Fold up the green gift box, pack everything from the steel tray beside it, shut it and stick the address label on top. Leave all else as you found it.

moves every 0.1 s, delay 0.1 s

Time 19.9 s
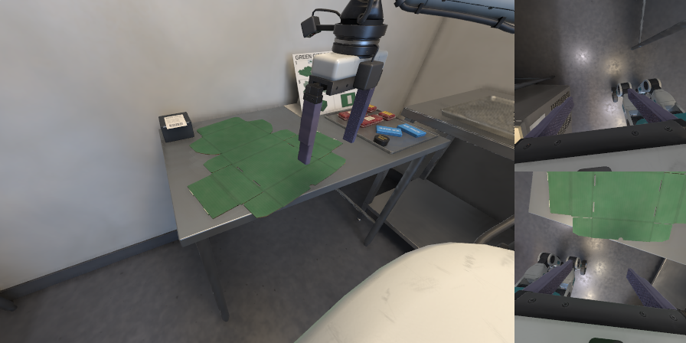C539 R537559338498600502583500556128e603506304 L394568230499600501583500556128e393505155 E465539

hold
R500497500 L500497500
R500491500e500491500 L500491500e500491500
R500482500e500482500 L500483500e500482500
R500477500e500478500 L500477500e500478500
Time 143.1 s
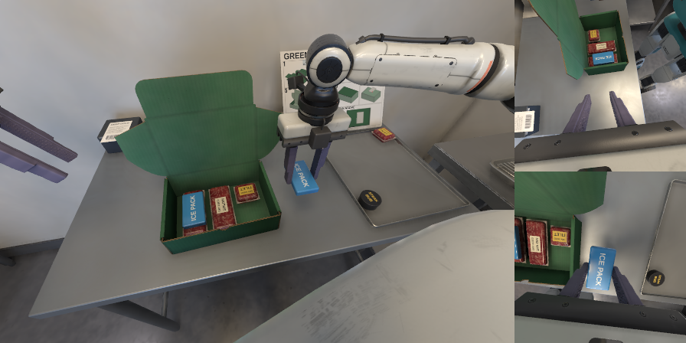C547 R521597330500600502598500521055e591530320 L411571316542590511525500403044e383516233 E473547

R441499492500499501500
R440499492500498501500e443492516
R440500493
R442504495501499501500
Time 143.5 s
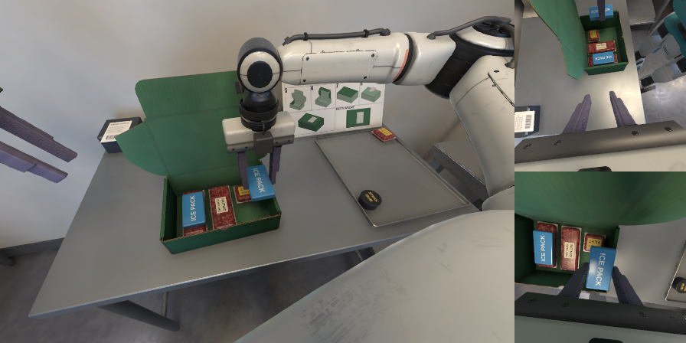C547 R494597327500600502597500524055e565527328 L411571316542590511525500403044e383516233 E473547

R449512497500499501500
R468528500
R486542501
R497539502e495516501
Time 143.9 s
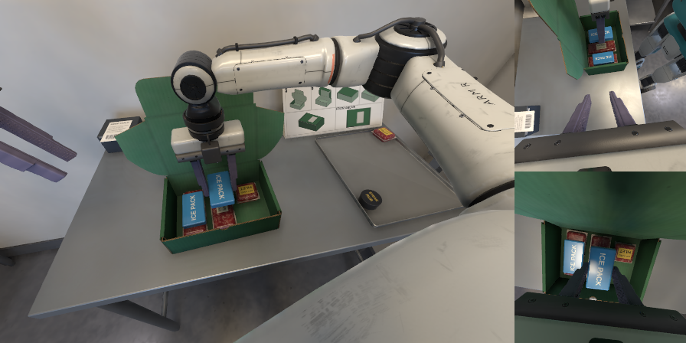C547 R476605325500600501597500524055e550533329 L411571316542590511525500403044e383516233 E473547

R501528502501499501514
R501515501501499500506
R501506500500500500500
hold
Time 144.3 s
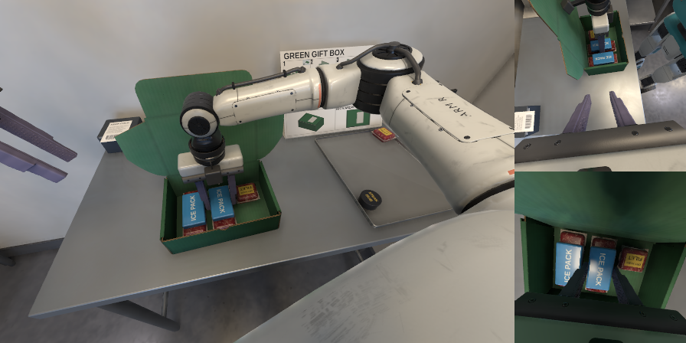C547 R476616326499600502597500525055e549536329 L411571316542590511525500403044e383516233 E473547

hold
hold
hold
hold
R501485500
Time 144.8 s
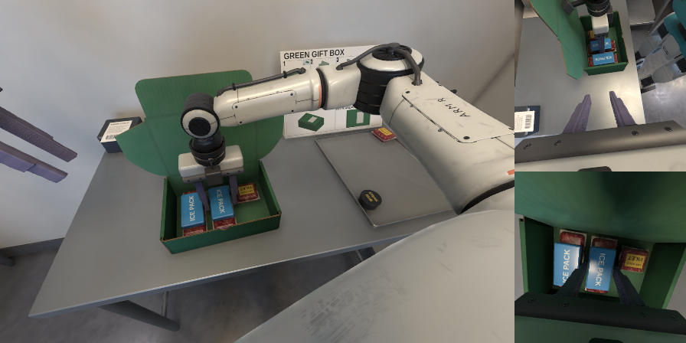C547 R476616326499600502597501525061e549536329 L411571316542590511525500403044e383516233 E473547

R501468500
R502454501
R508451503501500500519
R527464509502500500500e528480498
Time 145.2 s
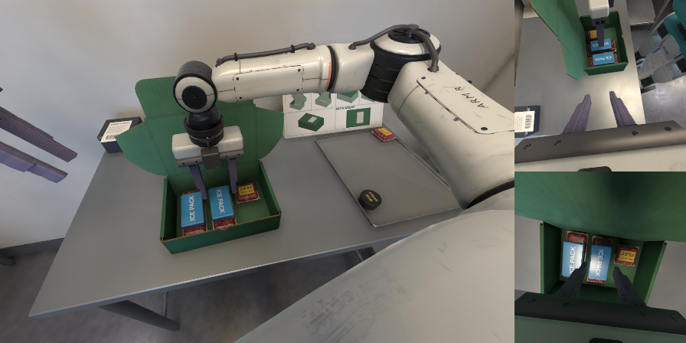C547 R478598326498600503597501525061e553528329 L411571316542590511525500403044e383516233 E473547

R547482515503501500500e547490497
R557494518504501501500e557497493
R557499519504500501500
R556501520504500500500
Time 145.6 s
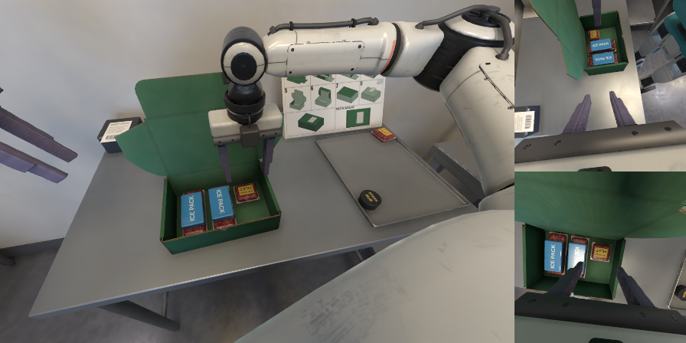C547 R500594334496600509597501524080e576526325 L411571316542590511525500403044e382516233 E473547

R557503520504501500500
R559503521505501500500
R559502521505501500500
R558501520504501500500
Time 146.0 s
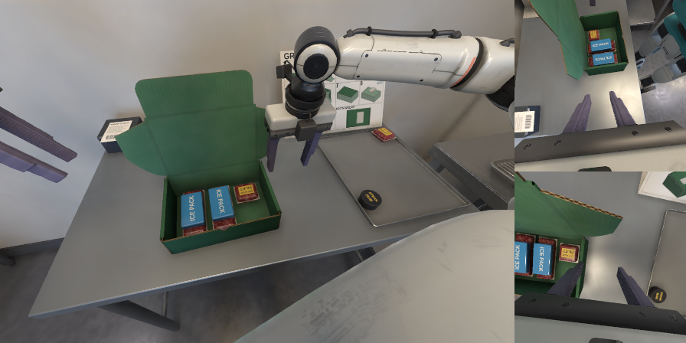C547 R526595343495599516597501523080e601531314 L411571316542590511525500403044e382516233 E473547

R557501520504500500500
R555502525505500500500
R553503530505501500500
R551504534504501500500
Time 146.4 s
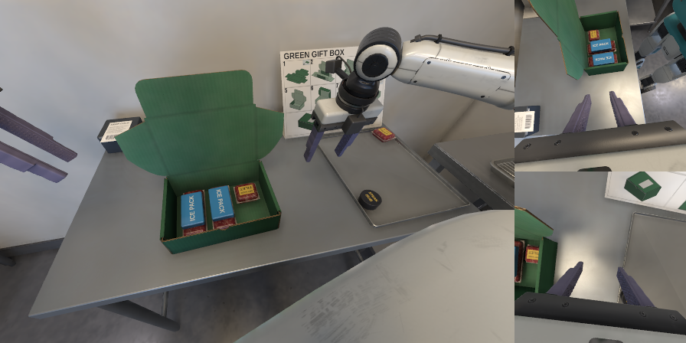C547 R551595354494597523597501523080e617536299 L411571316542590511525500403044e382516233 E473547

R549504536504501501500
R548504536505501501500
R548504536505501500500
R547505536505501500500
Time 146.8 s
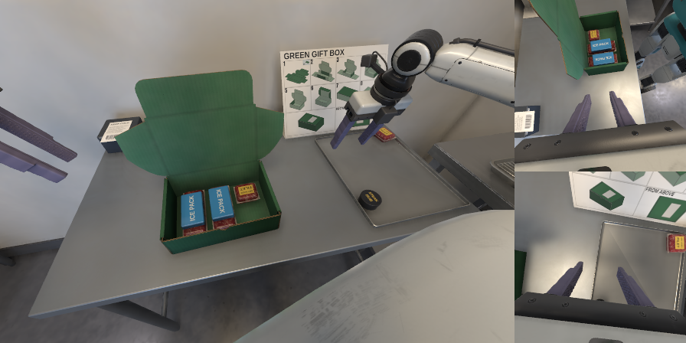C547 R570597367493596528598501522080e621538293 L411571316542590511525500403044e382516233 E473547

R547506536505501500500
R547506536505501500500
R548506536505501501500
R548506536505500501500
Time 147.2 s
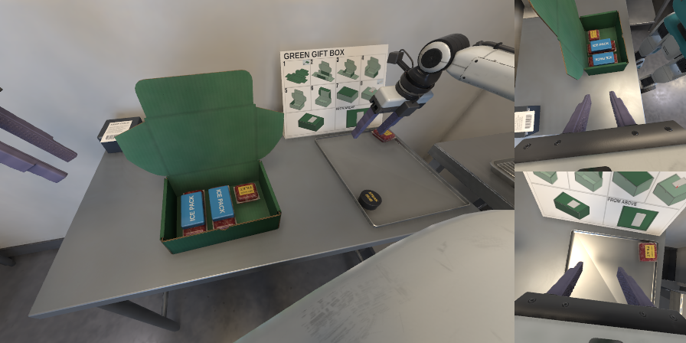C547 R594600385492594534598501521080e622538291 L411571316542590512525500403044e382516233 E473547

R548505536506500501500
R547504536506501500500e489496516 Le500500499
R544504535505501500500
R536502530504501500500
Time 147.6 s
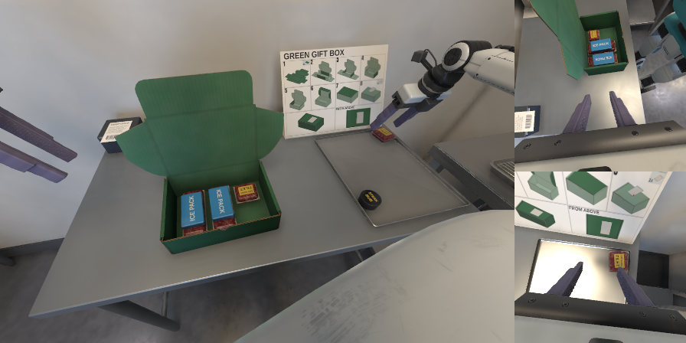C547 R615602400491591541598501521080e617537299 L411571316542590512525501403044e382517233 E473547

R526504522503501500500
R513502513
R503500505
hold
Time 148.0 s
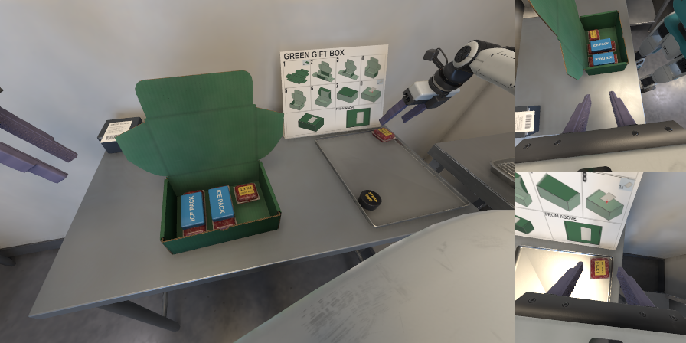C547 R623604406491590543598501520080e612538304 L411571316542590511525500403044e382517233 E473547

R499500501
R500502500501499500494
R501507499502495501500
R502512499504490501500
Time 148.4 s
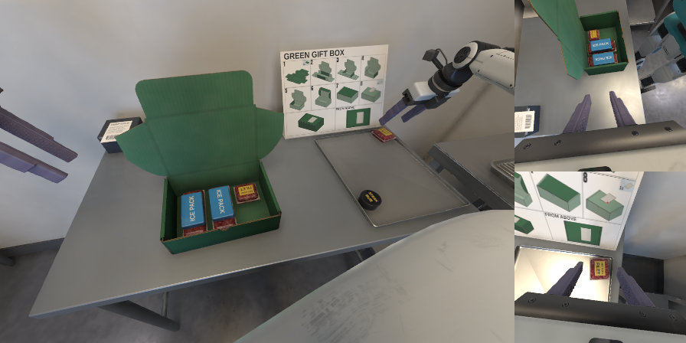C547 R623605406489589544597501523080e613538304 L411572316542590511525500403044e383517233 E473547

R502519499505487502504
R502524499505487502500
R501526499504492501500
R500524500502498500476
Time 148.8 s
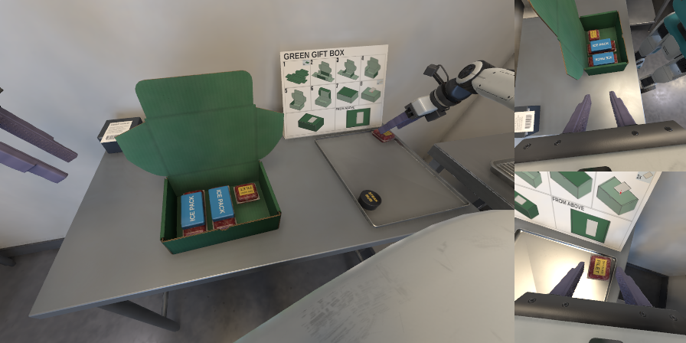C547 R624613405480586547592501539074e612541304 L411571316542590511525500403044e382517233 E473547

R499515500
R499507500
hold
hold
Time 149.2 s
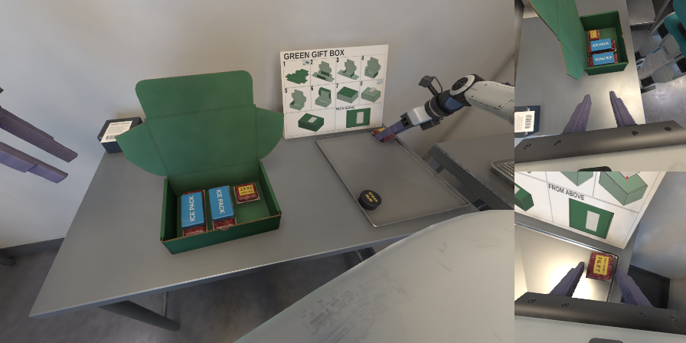C547 R623619405479585548592500539066e612544305 L411572316542590511525500403044e382517233 E473547

R500500500
hold
R500500500500500500493
hold
R500500500500500500504
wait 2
R500485500
R498470498
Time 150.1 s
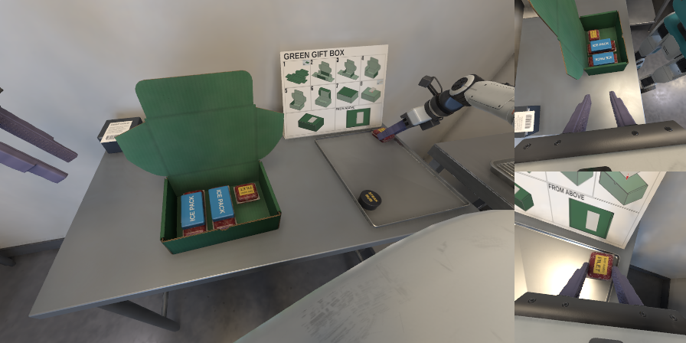C547 R623619405479585548592500539055e612543304 L411572316542590511525500403044e382517233 E473547

R488468491
R476473483500501500500
R466480476
R458487470500501501500
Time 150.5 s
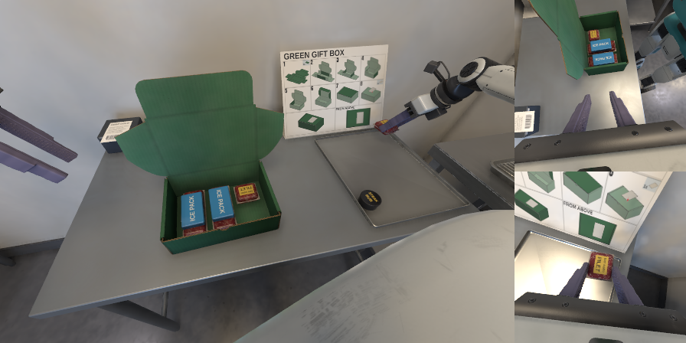C547 R616606400481586548593499538055e622539292 L411571316542590511525500403044e382517233 E473547

R453491467
R452492465499501501500e512503474 Le500500501
R452493464499501501500
R451492465499501501500
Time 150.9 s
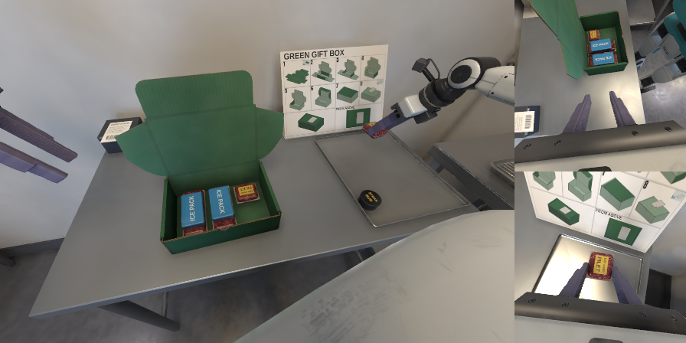C547 R596601386482585549593499536055e628540280 L411572316542590511525500403044e382517233 E473547

R452493464499501501500
R453493465499501501500
R454494465
R454494466499501501500
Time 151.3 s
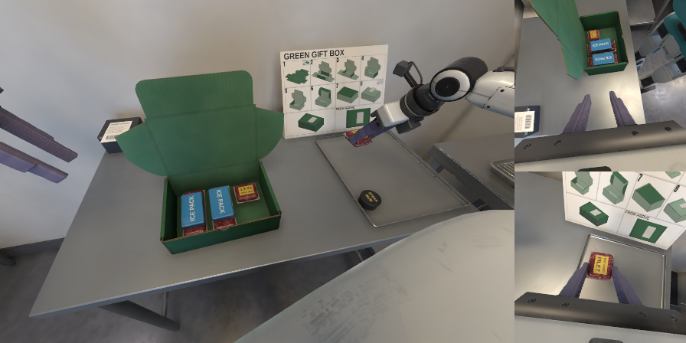C547 R575598370483585550594500533055e629539276 L411572316542590511525500403044e382517233 E473547

R453493466
R453493465499501500500
R453494466499501500500
R453494468499501500500
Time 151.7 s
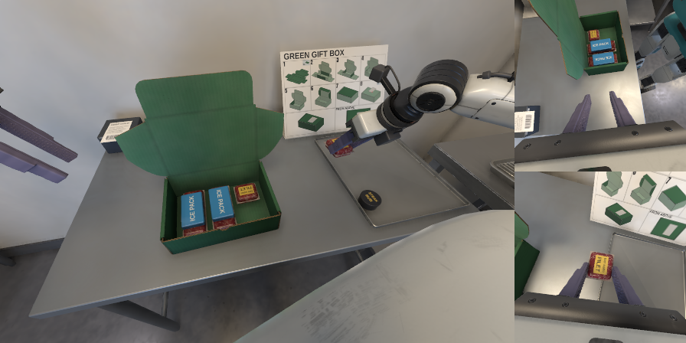C547 R555595355484585550595500531055e627538283 L411572316542590511525500403044e382517233 E473547

R451495474500502501500
R447498480500502501500e468496551 Le500500500
R442500485e455494557
R440501487499501500500e445492557
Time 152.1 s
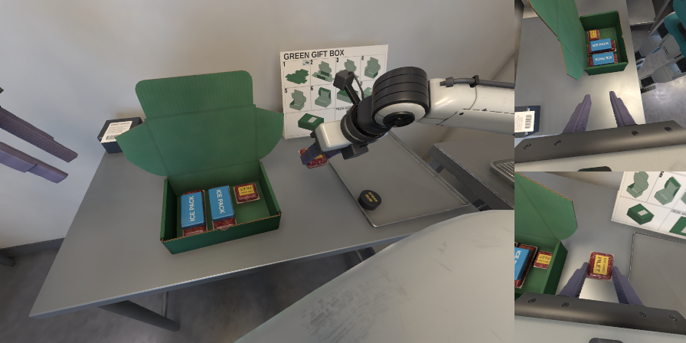C547 R532593344485585550596500529055e612537304 L411571316542590511525500403044e382517233 E473547

R440502487499502501500e437494551
R441499488500502501500e434493542
R444503487
R447509486500501501500
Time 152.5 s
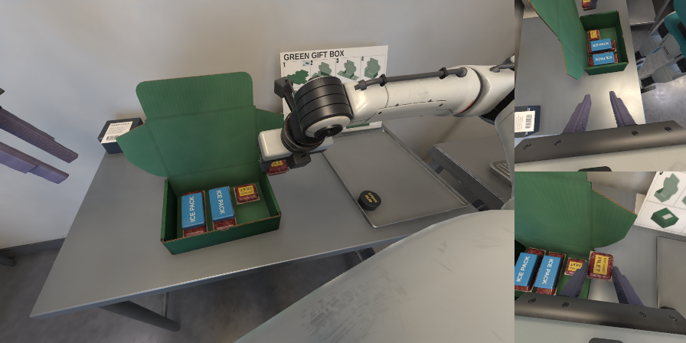C547 R506593339487586550597500526055e584534324 L411572316542590511525500403044e382517233 E473547

R462522490
R482538496
R495541500e493519501
R499532500500499500514e496513500 Le501497501
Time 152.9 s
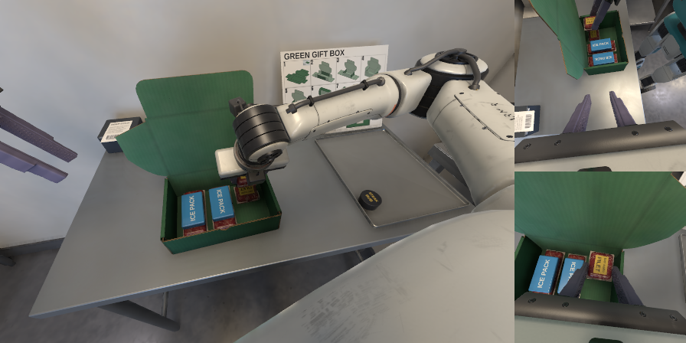C547 R492605336487586550597500525055e571541328 L411571316542590511525500403044e383517233 E473547

R500518500500500500506e499507500
Re500503499
Le499502501
R500501500500500500500
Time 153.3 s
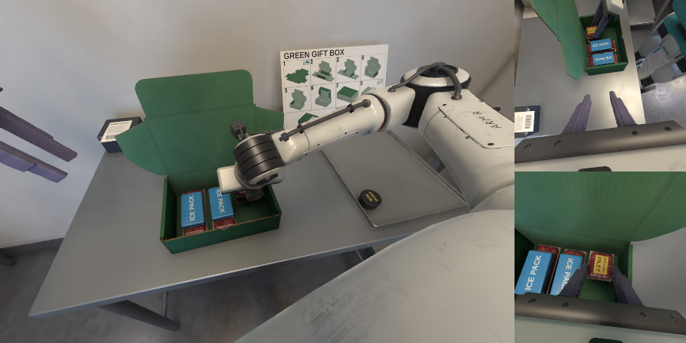C547 R492613336487585550597500525060e570544328 L411572317542590511525500403044e382517233 E473547

hold
R500499500
hold
hold
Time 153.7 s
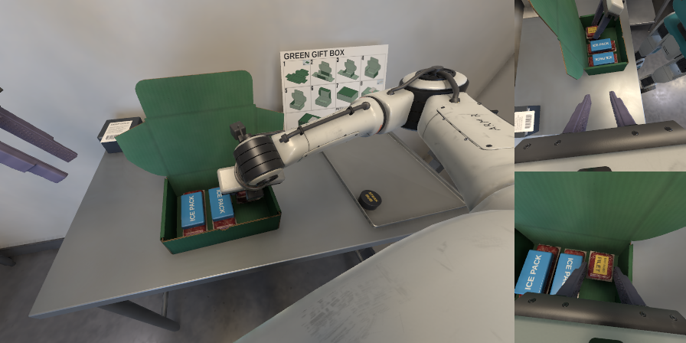C547 R492612336487585550597500525061e570544328 L411571316542590511525500403044e382517233 E473547

R500497500
R500484499
R502469498e502481501
R509459498499503500500
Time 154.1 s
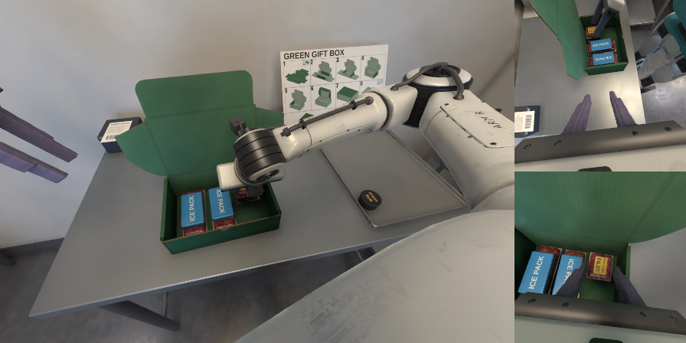C547 R492608335487585550597500525061e570542328 L411571316542590511525500403044e382516233 E473547

R521458498497507501512
R539473498495513502500
R555491498493518503500
R562500499493520504500e555501475
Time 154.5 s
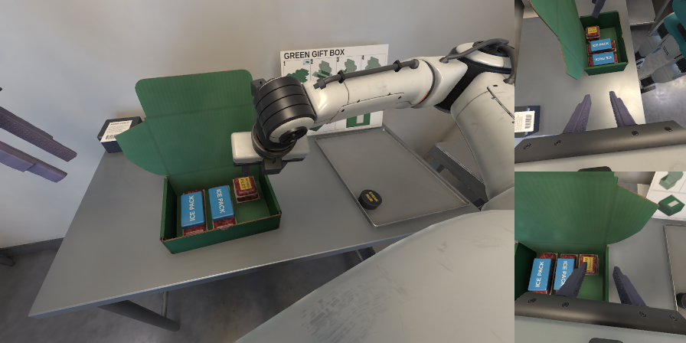C547 R508593334492588546600505507073e586534323 L411571316542590511525500403044e383516233 E473547

R563503498493521503500e556501470
R562503497492521503500
R562503497492521503500
R561503497492521503500
